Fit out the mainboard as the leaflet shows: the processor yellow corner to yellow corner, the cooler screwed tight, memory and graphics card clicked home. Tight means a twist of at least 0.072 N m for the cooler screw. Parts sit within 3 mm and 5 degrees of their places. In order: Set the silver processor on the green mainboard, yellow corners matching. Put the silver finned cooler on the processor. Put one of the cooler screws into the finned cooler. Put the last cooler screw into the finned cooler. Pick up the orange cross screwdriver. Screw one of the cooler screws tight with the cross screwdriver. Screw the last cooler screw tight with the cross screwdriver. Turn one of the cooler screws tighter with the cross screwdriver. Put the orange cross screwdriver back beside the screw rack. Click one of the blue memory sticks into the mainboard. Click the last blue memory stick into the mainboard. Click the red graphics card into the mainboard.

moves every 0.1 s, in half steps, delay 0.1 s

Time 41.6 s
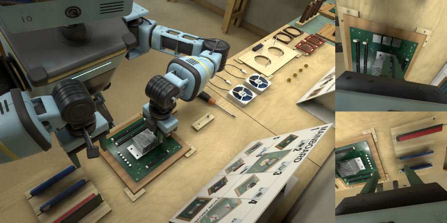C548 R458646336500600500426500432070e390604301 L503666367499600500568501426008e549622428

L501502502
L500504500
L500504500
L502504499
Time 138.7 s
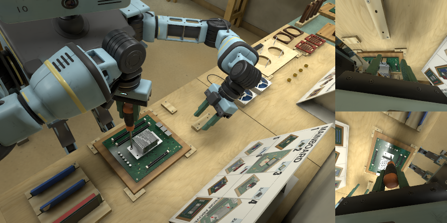C548 R482629357501600502401501511029e420593314 L539658380450584481536501407052e557623467

R500500500500396500500e501492504
R500498500500394500500e499486506 Le501496497
R500500500500394500500e501490504
R500496500500394500500e499484506
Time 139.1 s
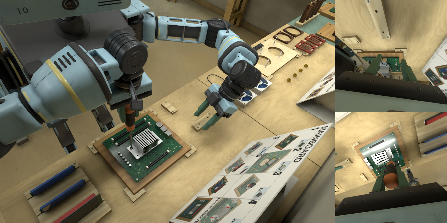C548 R482629358499600502421501438029e420593315 L538658380450584482536501407052e557623467

R500502500500408500500e501494504
R500500500500430500500e498486504
R497502499498456501500e495484503
R497502499
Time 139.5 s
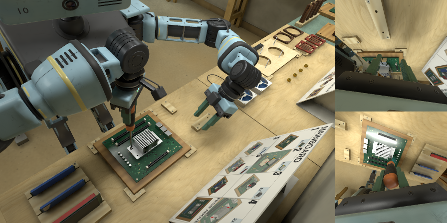C548 R482629358498600501476501403029e420590315 L538658380450584481536501407052e557622467

R498508501500496500500
R500504500
R500506500
R501506502
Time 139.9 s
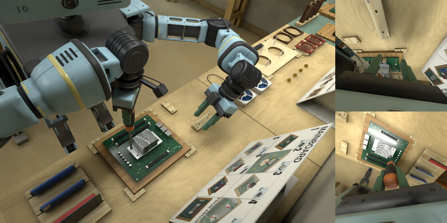C548 R482629358498600501485500401029e419589315 L539658380450584481536500407052e557622467

R501506502
hold
hold
R500504500500520500500
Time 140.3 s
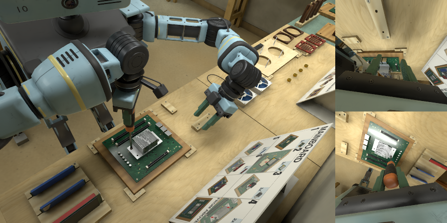C548 R482630358498600500485500401029e420590315 L538658380450584481536500407052e557622467

R500504500500546500500
R500504500500574500500e489482502
R502504499500596500500
R502504499500606500500e484474506
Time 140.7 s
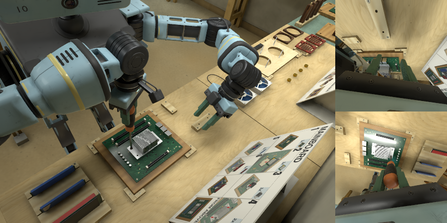C548 R482630358498600501455500411029e419588316 L538658380450584481536500407052e557622467

R502504499500606500500
R500506500500606500500e484472508
R499506498499608498500
R499506498499608498500
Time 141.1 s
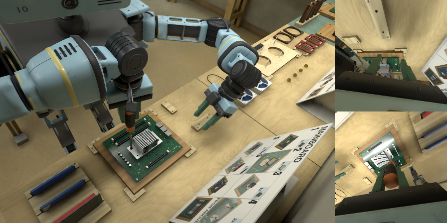C548 R482630358499600503405500467029e416582318 L538658380450584481536500407052e557622467

R501506497500606500500e486468514
R502506499498606501500
R500506500498606501500
R500504500497604499500e490466521
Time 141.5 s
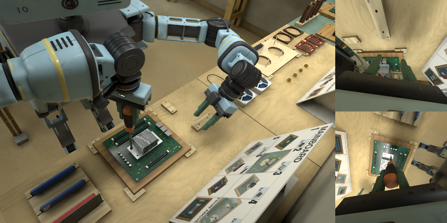C548 R482630357501600503410500544029e413575320 L538658380450584481536500407052e557622467

R501504497498604501500
R501504497498602501500e499488510
R501504497498602501500e503504498
R501504497498602501500
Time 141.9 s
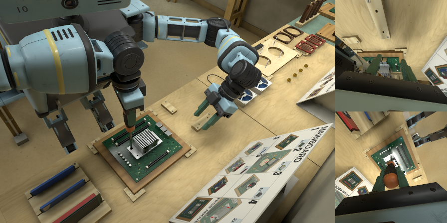C548 R482630357502600501466500594029e411570324 L538658380450584481536500407052e557622467

R501504497498602501500e502498503
R500504500497602499500e507510496
R500504500498602501500e507514493
R499504498498600501500e504504499
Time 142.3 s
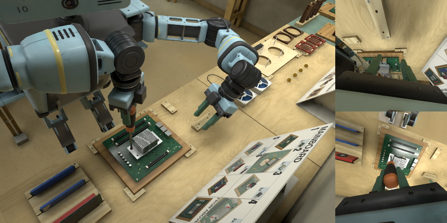C548 R482630358502600499539500592029e412571324 L538658380450584481536500407052e557622467

R500504500498602501500e504504499
R500504500498602501500e508514494
R500504500500604500500e511522488
R501504497500594500500e510524486
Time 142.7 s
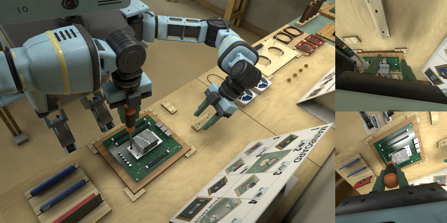C548 R482630358501600497591501541029e413572323 L538658380450584481536500407052e557622467

R501504497500574500500e508522487
R501502497500548500500
R501496497
R499492498
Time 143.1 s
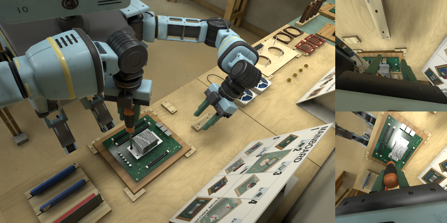C548 R482630358499600498599501488029e415576321 L538658380450584481536500407052e557622467

R497488499
R498488501500488500500
R501494502500468500500
R503500501500442500500
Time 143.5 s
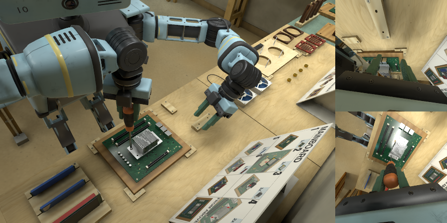C548 R481628357499600498599500489029e414576321 L538658380450584481536500407052e557622467

R500500500500416500500
R500500500500400500500
R500500500500396500500
R500502500500394500500e505520489
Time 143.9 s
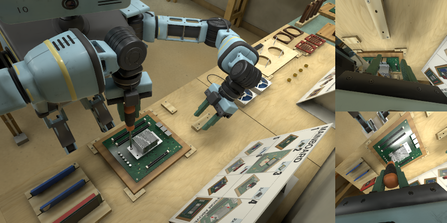C548 R482628357501600498590500544029e416581318 L539658380450584481536500407052e557622467

R500500500500394500500
R500500500500394500500e504518492
R500500500500394500500
R501498502500394500500
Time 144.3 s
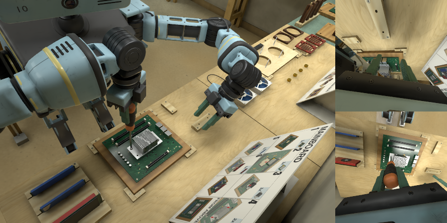C548 R482628357502600499532501595029e417585316 L539658380450584481536500407052e557622467

R501500502500396500500
R500502500500396500500
R499502498500394500500
R500500500500394500500e502504499
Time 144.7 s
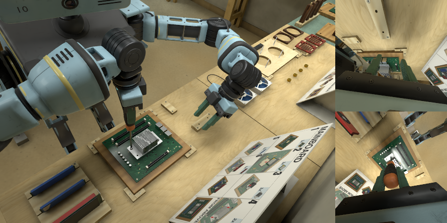C548 R482628357502600500456501590029e419592314 L539658380450584481536500407052e557622467

R500500500500394500500e498494501
R500500500500394500500 L500500500
R500500500500394500500e507510500
R501500502500394500500e502498503
